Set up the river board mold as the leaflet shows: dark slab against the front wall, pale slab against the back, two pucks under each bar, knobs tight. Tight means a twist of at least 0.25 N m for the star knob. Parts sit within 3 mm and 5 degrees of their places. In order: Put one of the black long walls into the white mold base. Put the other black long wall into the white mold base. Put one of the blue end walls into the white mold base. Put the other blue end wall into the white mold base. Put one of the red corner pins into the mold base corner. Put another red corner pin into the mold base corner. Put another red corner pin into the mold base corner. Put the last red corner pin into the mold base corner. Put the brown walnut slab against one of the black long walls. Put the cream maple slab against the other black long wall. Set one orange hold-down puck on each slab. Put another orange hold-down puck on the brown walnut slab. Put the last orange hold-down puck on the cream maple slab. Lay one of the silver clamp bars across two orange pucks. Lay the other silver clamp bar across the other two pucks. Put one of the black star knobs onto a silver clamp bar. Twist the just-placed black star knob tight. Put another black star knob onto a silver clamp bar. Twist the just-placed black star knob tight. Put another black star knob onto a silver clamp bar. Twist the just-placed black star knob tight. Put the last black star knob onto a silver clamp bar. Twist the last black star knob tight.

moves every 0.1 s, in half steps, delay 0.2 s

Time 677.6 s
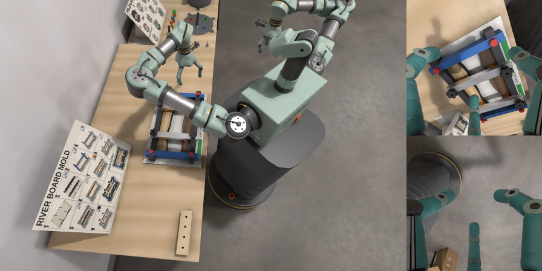C564 R587705486499600500591501541064t500460647i535520647m465520646e658650485 L479696431500600500600500497106t500561647i552470647m447470647e445638369

L537484520501492498500t500509500i508495500m492496500
L526488511t500511500i513492499m487493499
L513494505501496498500
L506496501500498500500t500508500
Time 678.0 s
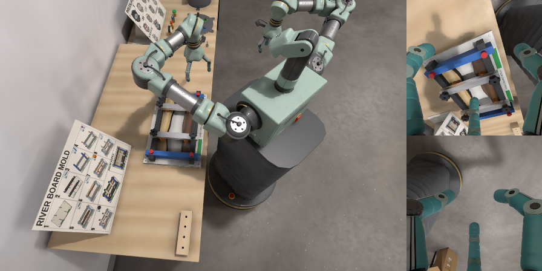C564 R587705486499600500591501541064t500460647i535520647m465520646e658650485 L489693437499600500600501504121t500569647i559466647m441466647e450636378

hold
hold
Lm500500501
L500498496
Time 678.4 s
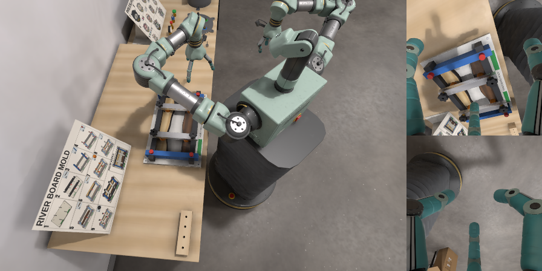C564 R587705486499600500591501541064t500460647i535520647m465520646e658650485 L490693438500600500600500505142t500582647i572459646m429459646e451635379

hold
Lm501500500
hold
hold
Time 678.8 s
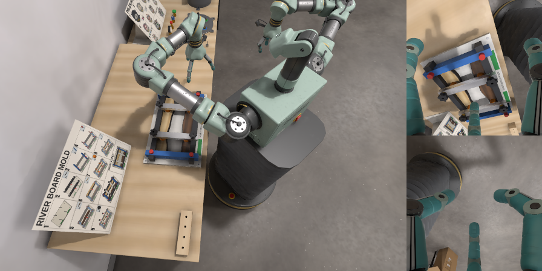C564 R587705486499600500591501541064t500460647i535520647m465520646e658650485 L490693438500600500600500505142t500582647i572459646m428459647e451635379

hold
hold
hold
hold
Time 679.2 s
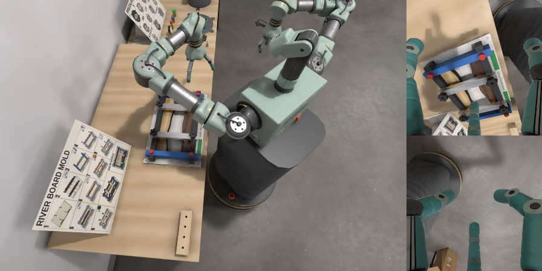C564 R587705486499600500591501541064t500460647i535520647m465520646e658650485 L490693438500600500600500505142t500582647i572459646m429459647e451635379

done
